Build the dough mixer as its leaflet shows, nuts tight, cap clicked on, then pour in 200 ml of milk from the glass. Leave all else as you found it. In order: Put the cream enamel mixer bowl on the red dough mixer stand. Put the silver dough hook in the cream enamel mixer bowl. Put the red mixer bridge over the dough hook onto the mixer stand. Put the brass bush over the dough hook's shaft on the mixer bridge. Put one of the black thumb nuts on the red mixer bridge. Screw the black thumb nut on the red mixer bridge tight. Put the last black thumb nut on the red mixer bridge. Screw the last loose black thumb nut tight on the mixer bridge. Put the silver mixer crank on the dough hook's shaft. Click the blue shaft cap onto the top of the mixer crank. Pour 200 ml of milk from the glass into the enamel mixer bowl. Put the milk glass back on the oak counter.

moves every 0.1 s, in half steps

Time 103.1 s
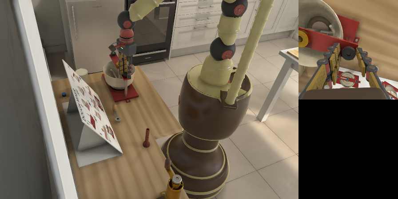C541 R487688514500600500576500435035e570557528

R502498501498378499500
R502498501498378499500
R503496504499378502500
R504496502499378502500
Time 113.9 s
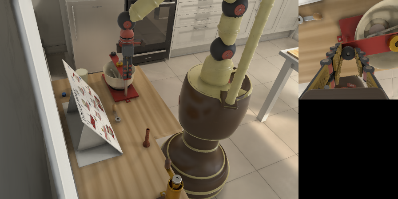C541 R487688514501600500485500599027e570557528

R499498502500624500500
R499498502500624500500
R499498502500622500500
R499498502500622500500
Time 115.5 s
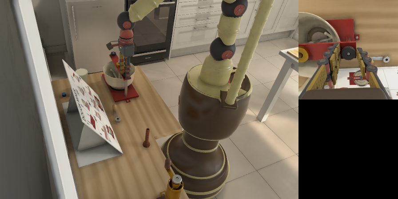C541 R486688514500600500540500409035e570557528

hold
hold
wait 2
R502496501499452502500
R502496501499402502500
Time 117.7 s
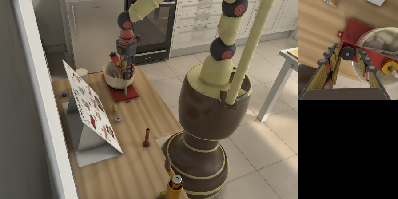C541 R487688514500600500420500559035e570557528

R502496501499378502500
R502498501499378502500
R504496502500378500500
R502496501500378500500
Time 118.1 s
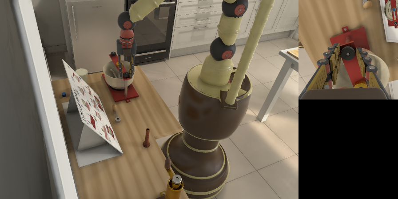C541 R487688514500600500403500475035e570557528

R502496501498378499500
R502498501498378499464
R501498503499378502500
R503496504499386502500
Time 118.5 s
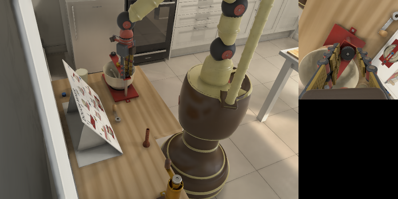C541 R486689514500600500458500409035e570557528

R504496502499426502500
hold
R502498501500496500500
hold
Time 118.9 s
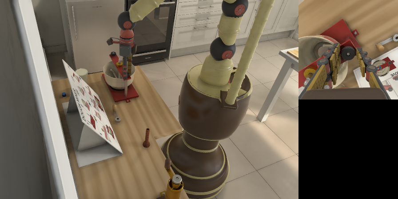C541 R487688514500600500489500401035e570557528

hold
hold
hold
R504496502500548500500
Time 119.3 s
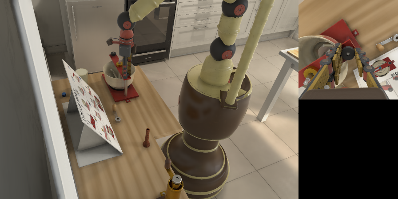C541 R486689514500600500489500401027e570557528

R504496502500598500500
R504496502500622500500
R504496502500622500500
R504496502501622498500
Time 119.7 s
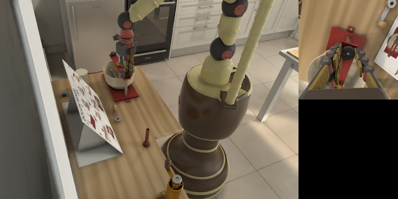C541 R486689514500600499422499437027e570557528

R502496501501622498500
R502496501501622498500
R503496499501622498500
R502496501501622498500
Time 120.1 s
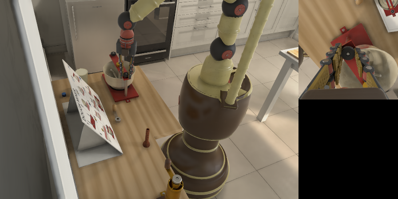C541 R487689514500600500402500520027e570557528

R500496500500622500500
R500496500500622500500
R500496500500622500500
R500496500500622500500
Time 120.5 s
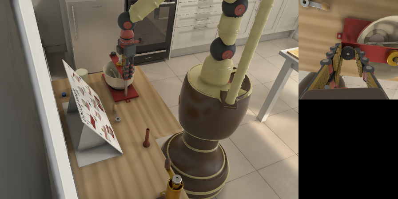C541 R487689514500600500453500588027e570557528

R500496500500624500500
R499496502500624500500
R499496502500622500500
R499496502500622500500
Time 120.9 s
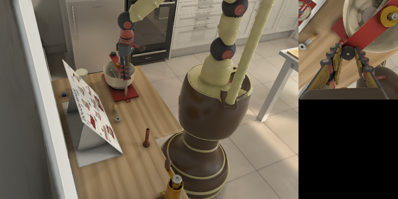C541 R487689514501600499539500592027e570557528

R499496502502622501500
R499496502502622501500
R498496504502622501500
R498496504501622498500
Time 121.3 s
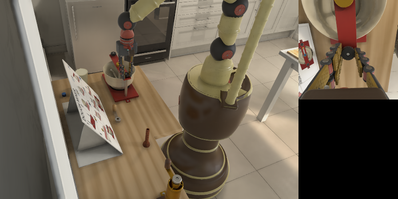C541 R487689514500600499596500528027e570557528

R500496504501622498500
R500496504501624498500
R500496504501618498515
R500496504501590498508
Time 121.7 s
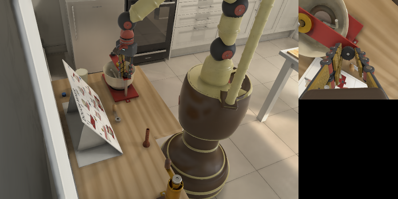C541 R487689514500600499583500444027e570557528

R503496504501560498500
R503496504501544498500
R501496503500540500500
R502498501500538500500
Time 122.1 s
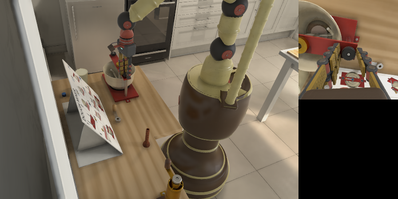C541 R486689514500600499556500417035e570557528

R502498501500536500500
R504496502500524500500
hold
hold
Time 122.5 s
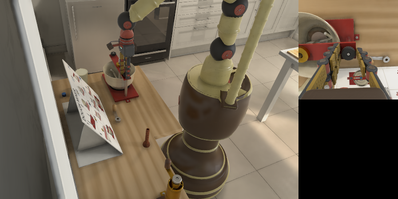C541 R487689514500600499540500409035e570557528

R502498501
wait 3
R502498501
hold
hold
R501498503500452500500
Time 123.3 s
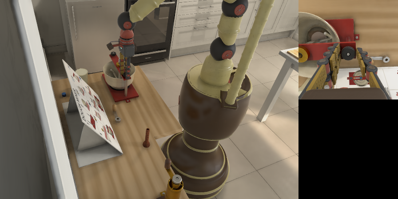C541 R487689514500600500543500410035e570557528

R501498503500402500500
R502498501498378499500
R502498501498378499500
R502498501500378500500
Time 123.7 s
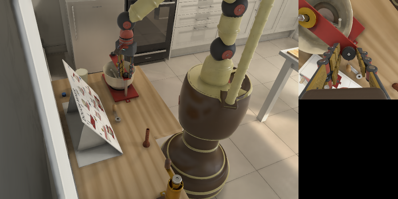C541 R486689514500600500597500474035e569558528

R504498502499378502500
R504498502497378501500
R504498502498378499500
R502498501500376500500
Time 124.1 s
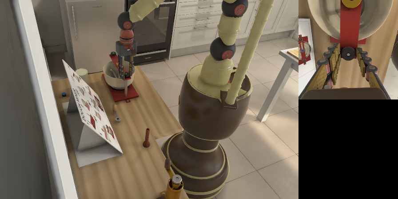C541 R487689514500600499581500558035e570558528

R501498503500376500500
R503498504500378500500
R501498503499378502500
R502498501499378502500
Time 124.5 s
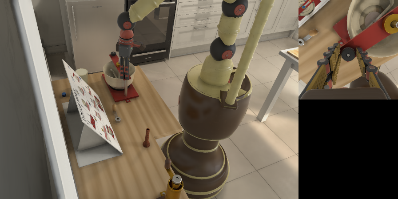C541 R486689514500600500506500600035e570558528

R504498502500378500500
R502498501500378500500
R502498501498378499500
R502498501498378499500
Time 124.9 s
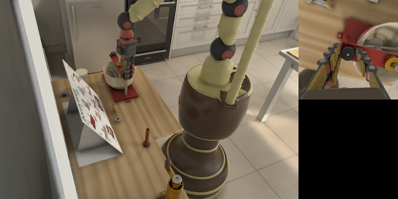C541 R487689514500600500427501568035e570558528

R502498501500378500500
R502498501499378502500
R502498501497378501500
R504498502498378499500
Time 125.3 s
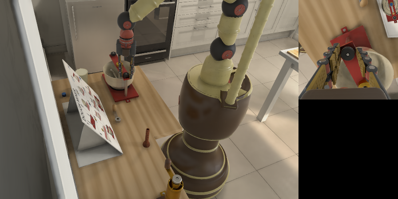C541 R486689514500600499401500486035e570558528

R502498501500376500500
R503498499499376502500
R502498501499378502464
R503498504499378502500
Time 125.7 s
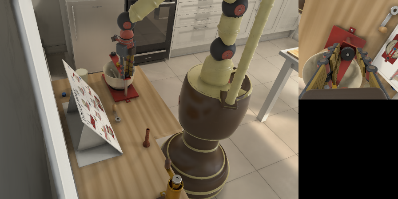C541 R487689514500600500448500414035e570558528

R501498503499386502500
R503498504500426500500
hold
R502498501
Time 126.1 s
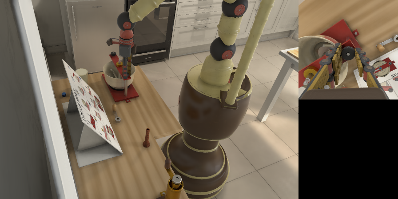C541 R487689514500600500490500401028e570558528

hold
hold
hold
R502498501499548502500
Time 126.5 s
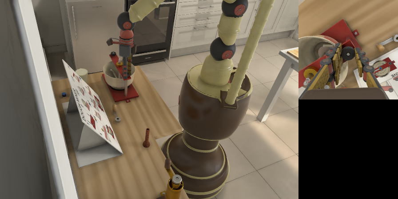C541 R487689514500600500486500401027e570558528

R502498501500598500500
R502498501500622500500
R502498501500622500500
R502498501500622500500
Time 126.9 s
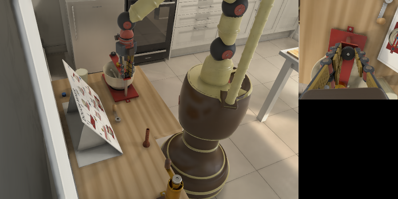C541 R487689514500600500416500446027e570558528

R502498501500622500500
R502498501500622500500
R500498500500624500500
R500498500501624498500
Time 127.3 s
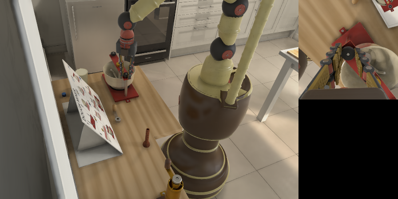C541 R487689514500600500405500531027e570558528

R500498500500622500500
R500500500500622500500
R500500500498624499500
R500500500500624500500
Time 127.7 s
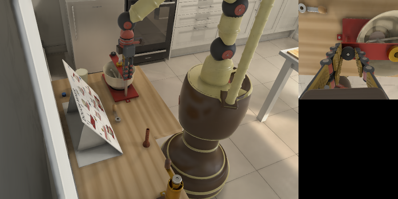C541 R487689514500600500464500593027e570558528

R499500502500618500500
R499500502500590500500
R499500502500560500500
R499500502500544500500
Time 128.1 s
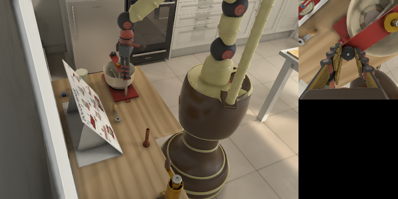C541 R487689514501600500521500598027e569558528

R499500502500540500500
R499500502500540500500
R499500502500546500500
R499500502500574500500
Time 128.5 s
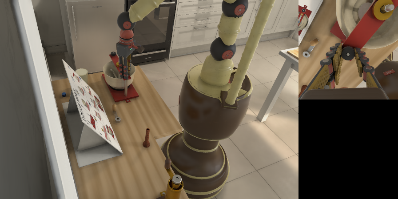C541 R487689514501600499552500586027e569558528

R499500502502600501500
R499500502502586501500
R499500502502560501500
R499500502500544500500
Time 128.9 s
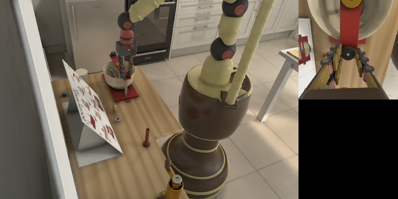C541 R487689514500600499589500545027e569558528

R499500502500540500500
R499500502500540500500
R499500502500548500500
R499500502500576500500
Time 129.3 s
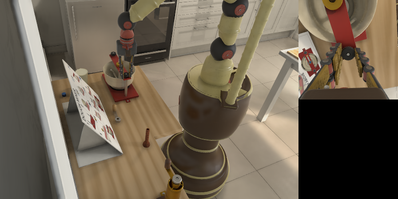C541 R487689514500600499599500514027e570558528

R499500502501598498500
R499500502501586498500
R501500503500560500500
R501498503500482500500
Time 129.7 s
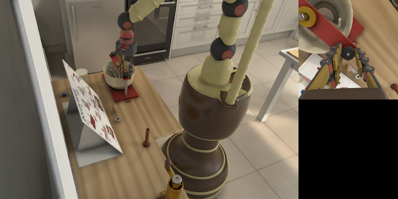C541 R487689514500600500594500465027e570558528

hold
hold
R502498501
hold
R502498501499496502514
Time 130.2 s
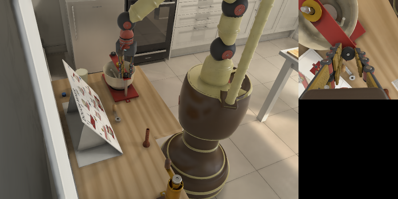C541 R487689514501600500598499480027e570558528

R502498501499496502509
hold
hold
R502498501500498500500
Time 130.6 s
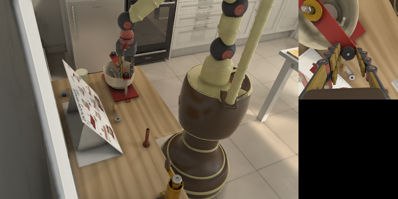C541 R487689514500600500598500481036e570558528

hold
hold
hold
R504498502500460500464
R504498502498428499500
